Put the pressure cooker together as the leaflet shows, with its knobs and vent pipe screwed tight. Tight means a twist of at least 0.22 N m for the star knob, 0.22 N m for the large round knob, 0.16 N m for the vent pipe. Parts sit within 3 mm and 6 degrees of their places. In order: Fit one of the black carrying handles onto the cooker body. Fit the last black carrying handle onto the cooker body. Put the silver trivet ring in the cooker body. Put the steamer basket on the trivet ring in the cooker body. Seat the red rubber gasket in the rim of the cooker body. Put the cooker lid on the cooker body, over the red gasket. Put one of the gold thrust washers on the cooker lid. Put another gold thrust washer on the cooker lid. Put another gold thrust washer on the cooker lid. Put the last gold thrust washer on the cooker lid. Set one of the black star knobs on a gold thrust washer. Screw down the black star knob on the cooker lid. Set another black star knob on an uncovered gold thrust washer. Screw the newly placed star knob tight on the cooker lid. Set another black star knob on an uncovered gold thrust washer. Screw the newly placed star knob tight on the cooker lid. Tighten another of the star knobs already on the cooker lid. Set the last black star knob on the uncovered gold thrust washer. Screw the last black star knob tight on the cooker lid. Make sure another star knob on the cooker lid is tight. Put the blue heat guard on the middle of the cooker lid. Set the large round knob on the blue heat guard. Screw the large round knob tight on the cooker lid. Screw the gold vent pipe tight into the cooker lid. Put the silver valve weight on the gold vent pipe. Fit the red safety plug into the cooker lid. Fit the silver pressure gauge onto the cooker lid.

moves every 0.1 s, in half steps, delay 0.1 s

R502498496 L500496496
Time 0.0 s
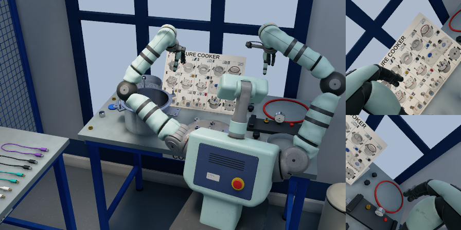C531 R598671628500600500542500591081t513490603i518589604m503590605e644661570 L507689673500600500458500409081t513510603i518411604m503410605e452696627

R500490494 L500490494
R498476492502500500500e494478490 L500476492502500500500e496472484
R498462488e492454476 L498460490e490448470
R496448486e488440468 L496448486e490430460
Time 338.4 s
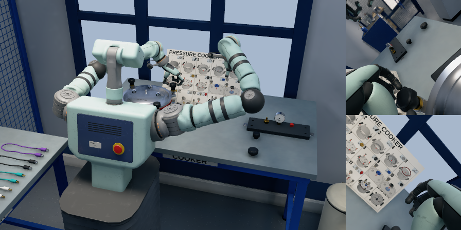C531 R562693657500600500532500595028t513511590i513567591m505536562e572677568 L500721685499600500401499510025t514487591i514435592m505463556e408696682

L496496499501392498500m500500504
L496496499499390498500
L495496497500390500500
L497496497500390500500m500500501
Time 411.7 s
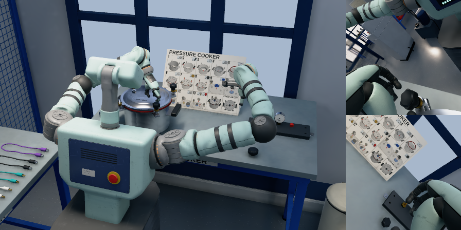C531 R575710621500600500527500596029t513511591i513568591m505536562e574680526 L477714640500600500431500572028t513489591i513433592m506463562e397698643

R550588535502490499500 L441482518498464501500
R548590534501490498500 L441482518498466501500
R546590534501490498500 L441480520500466500500
R546588534502490499500 L446480521500466500500
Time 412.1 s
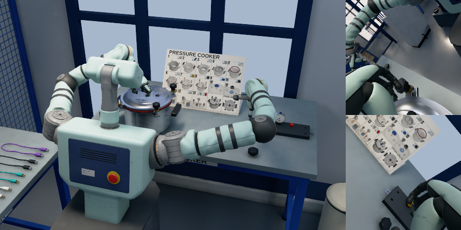C531 R586730630499600499519501598029t513511591i513568591m505536562e576685533 L464711644500600500414500552028t513489591i513433592m506463562e380697643

R543582531502490499500 L450480521498466501500
R533560526501494498500e502530541 L451478523498464501500
R520538517501496498500 L449478524500464500500
R508516506 L447476524501466502500
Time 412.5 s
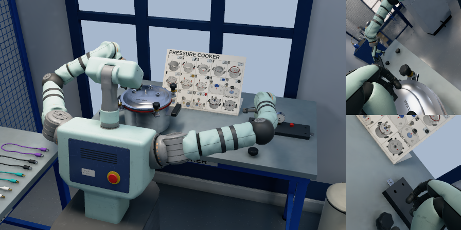C531 R596747637499600499512501599029t513511591i513568591m505536562e578693543 L453707650501600499404501527028t513489591i513433592m506463562e367693639

L447476524501466502500
L449478524500464500500
L449480524500464500500
L446482523500466500500
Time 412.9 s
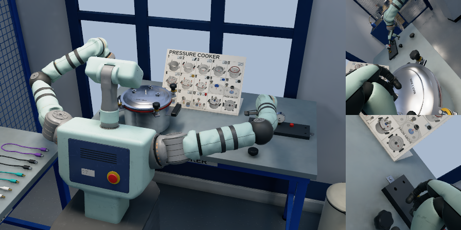C531 R597750638500600500511500599029t513511591i513568591m505536562e578694544 L442703655500600500400500500028t513489591i513433592m506463562e356689634

L444486521502466499500
L443488519501464502500
L443488519501464502500
R498496499 L443490517500466500500
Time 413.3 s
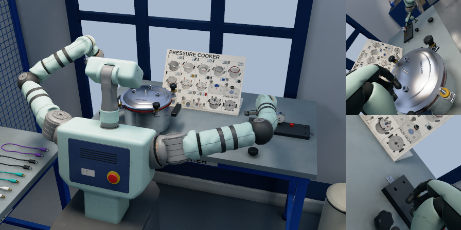C531 R597750638500600500511500599029t513511591i513568591m505536562e578694544 L430700661500600500404500472028t513489591i513433592m506463562e347686627

L441492518500466500500
L442494515501464502500
L443494513501464502500
L443492511500464500500
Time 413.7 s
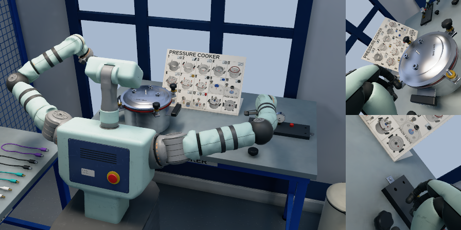C531 R597750638500600500511500599029t513511591i513568591m505536562e578694544 L417699665500600500415500448028t513489591i513433592m506463562e339684619

L443490511500464500500
L440490510501464502500
L437488506501464502500
L437486505502464501500
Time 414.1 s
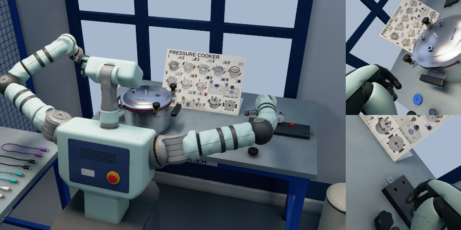C531 R597750638500600500511500599029t513511591i513568591m505536562e578694544 L404697668500600500433500426028t513489591i513433592m506463562e333681611

L439486504500466500500
L439486504500466500500
L442486503501466502500
L454488499501472502500
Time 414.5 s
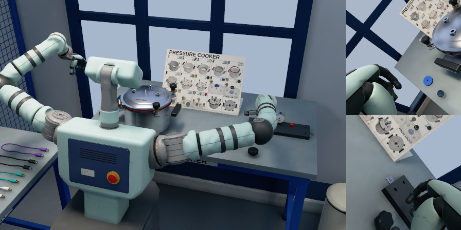C531 R597750638500600500511500599029t513511591i513568591m505536562e578694544 L391695669500600500455500411028t513489591i513433592m506463562e328679603

L468490499500482500500
L485494498500490500500
L495496497
hold
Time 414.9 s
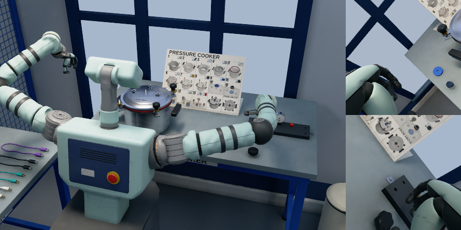C531 R597750638500600500511500599029t513511591i513568591m505536562e578694544 L384693669500600500469500405028t513489591i513433592m506463562e327678600

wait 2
R499496498 L499498498
L500498500
L502498499
hold
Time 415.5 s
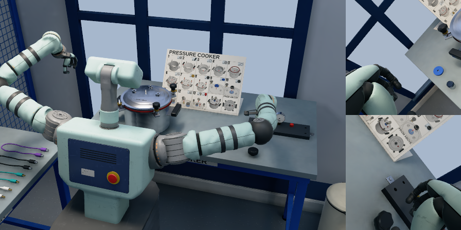C531 R597750638500600500511500599029t513511591i513568591m505536562e578694544 L384693670500600500469500405028t513489591i513433592m506463562e327678600

L499498498
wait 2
R499512498
R499530498
R499540498
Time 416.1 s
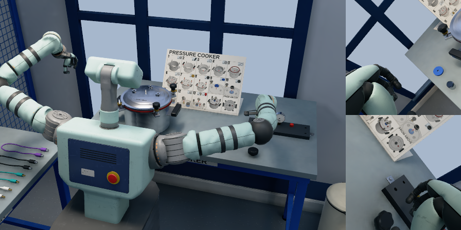C531 R597751638500600500511500599029t513511591i513568591m505536562e578695545 L384693670500600500469500405028t513489591i513433592m506463562e327678600

R499544498
R499534498
R498522499t500502500i500497500
R498510499t501505500i501495500
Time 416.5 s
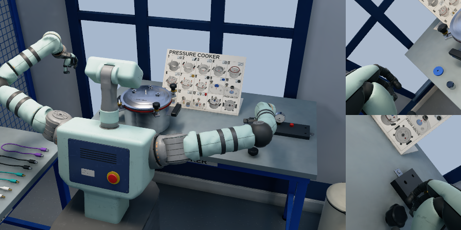C531 R597760638500600500511500599029t513511591i513568591m505536562e578698546 L384693670500600500469500405028t513489591i513433592m506463562e327678600

hold
R499498498t501504500i501495500
Ri500495500
Rt500502500i500495500
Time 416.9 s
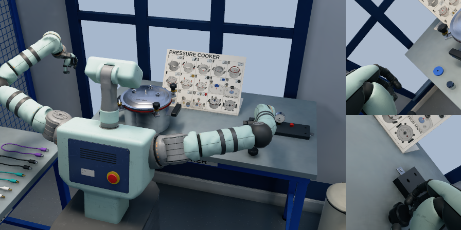C531 R597762638500600500511500599022t514515591i514563591m505536562e578699546 L384693670500600500469500405028t513489591i513433592m506463562e327678600

Rt500498500i500499500
Rt500501499i501497499m500500499
Rt500505499i501495498m500500497
R499494496t500507499i501494498
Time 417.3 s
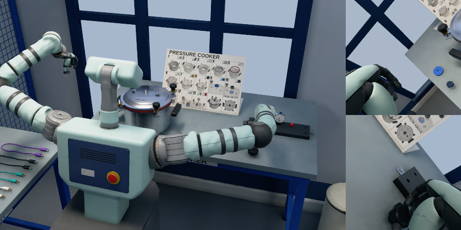C531 R597762638500600500511500599021t514515591i514560591m505536562e578699546 L384693670500600500469500405028t513489591i513433592m506463562e327678600

R499480496t500507499i501493498m500500497
R496464499502498499500t501508498i501492498m500500497
R479456500
R459454502500496500500m500500497
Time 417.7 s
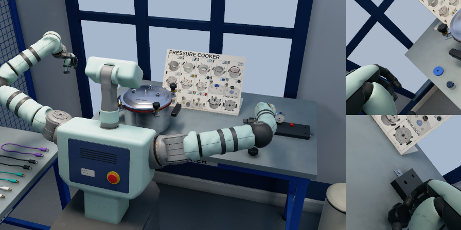C531 R597759638500600500511500599019t514517591i514560591m505536558e578698545 L384693670500600500469500405028t513489591i513433592m506463562e327678600

R430458504500494500500t500508498i501491497
R404464506500492500500
R394466507500490500500m500500498
R394466507499490502500e496482514 Le501502504
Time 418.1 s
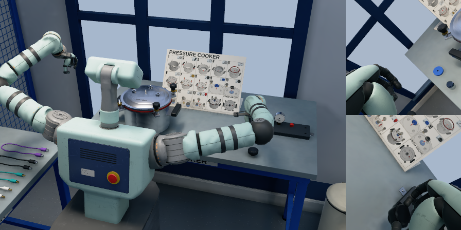C531 R582750639501600501507499600018t514517591i514560592m505536555e578693543 L384693670500600500469500405028t513489591i513433592m506463562e327678600

R394462507499490502500
R395456507500490500500m500501499
R397450506500490500500
R400446507501488502500
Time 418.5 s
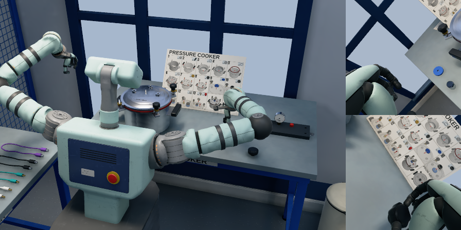C531 R559742641501600500499500600018t514517591i514560592m506537553e577689546 L384693670500600500469500405028t513489591i513433592m506463562e327678600

R402444507501488502500
R404444506499490502500
R404444506498490501500
R402446507500490500500e474472554
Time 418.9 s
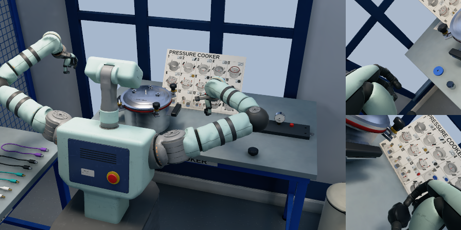C531 R537731643500600500491500600019t514517591i514560592m505537553e574686554 L384693670500600500469500405028t513489591i513433592m506463562e327678600

R402446507501490502500e471474557
R401448505501490502500e467476558
R399452505500490500500
R397454506500490500500
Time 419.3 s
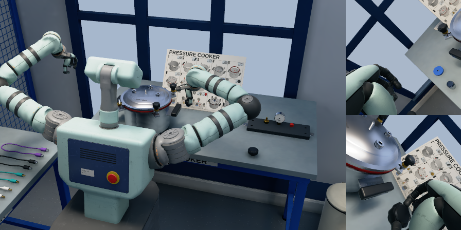C531 R515720645500600500484500599019t514517591i514560592m505537553e568680565 L384693670500600500469500405028t513489591i513433592m506463562e327678600

R397458506501490502500
R397460506501490502500
R395466507501488502500
R394474507502488499500
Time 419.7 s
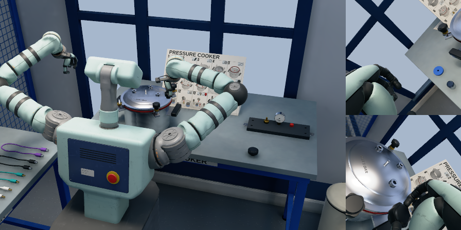C531 R492711647500600500477500597019t514517591i514560592m505537553e557674579 L384694670500600500469500405028t513489591i513433592m506463562e327678600

R393484505502490499500
R391494506501490502500
R392504508501490502500
R394512507502490501500
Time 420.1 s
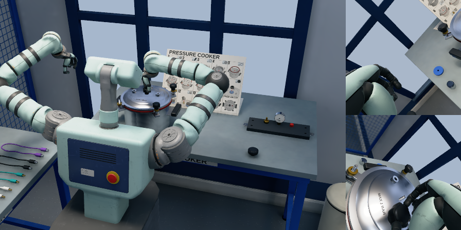C531 R468707649501600500469501595019t514517591i514560592m505537553e541670591 L383694670500600500469500405028t513489591i513433592m506463562e327678600

R397518506502490501500
R405522504502490501500
R428518503
R454512501501496502500
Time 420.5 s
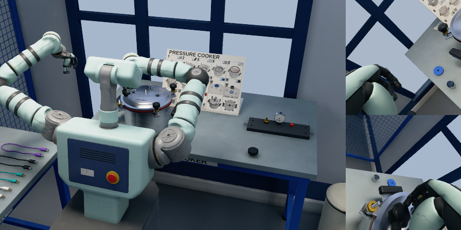C531 R445712651501600500461501592019t514517591i514560592m505537553e523670600 L383694670500600500469500405028t513489591i513433592m506463562e327678600

R481504499
R498498499
hold
R501498498502500501500
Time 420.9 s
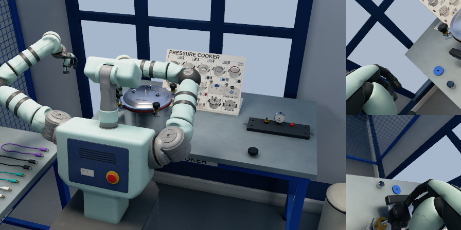C531 R438713651501600500460501592019t514517591i514560592m505537553e517672602 L383694670500600500469500405028t513489591i513433592m506463562e327678600

hold
hold
hold
hold
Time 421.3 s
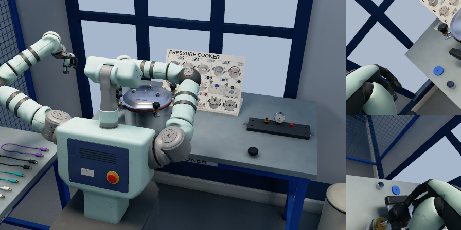C531 R438714651500600501460499592019t514517591i514560592m505537553e518672602 L383694670500600500469500405028t513489591i513433592m506463562e327678600

R505496496
Rt499507497
R503496495
R503496495
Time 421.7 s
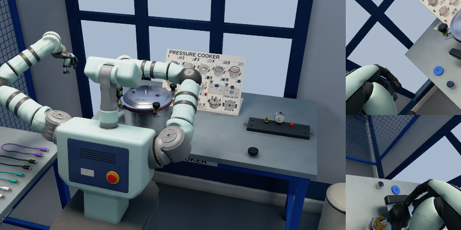C531 R439713651500600501460499592019t514517591i514560592m505537553e518672602 L384694670500600500469500405028t513489591i513433592m506463562e327678600

hold
hold
R501500498
R501504498
R501506498
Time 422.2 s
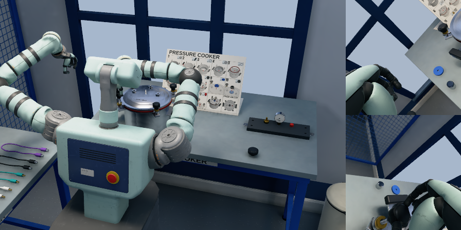C531 R439714651500600501460499592019t514517591i514560592m505537553e518672602 L383694670500600500469500405028t513489591i513433592m506463562e327678600

R501508496
R501508496
R501508498
R501508498
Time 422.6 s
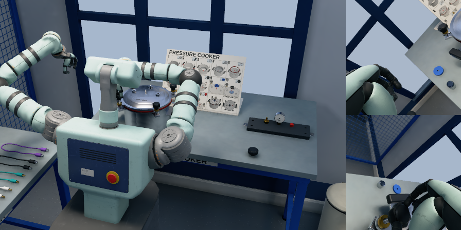C531 R439716651500600501460499592019t514517591i514560592m505537553e518673603 L384694670500600500469500405028t513489591i513433592m506463562e327678600

R501508498
R501508498
R501508498
R501508498
